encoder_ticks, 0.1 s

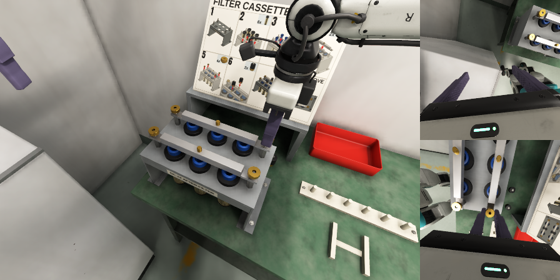R joints 112 30 -108 98 -72 81 -3, 462 -122 249, 0 0 -100, 91 -41 0, 25. L joints -18 125 35 94 125 -99 23, 400 389 427, 0 0 -100, 0 -100 0, 128. Torso joints 407. Base. Head 3 49. Camera 148 4 593, 65 4 -76, 5 -100 0
3319,2390,816,3159,1227,2967,2015,25,1848,3471,2446,3114,3466,917,2307,128,407,0,0,2048,2083,2608

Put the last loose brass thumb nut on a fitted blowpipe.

3312,2390,813,3162,1220,2961,2017,0,1848,3472,2446,3115,3466,917,2307,128,407,0,0,2048,2085,2609
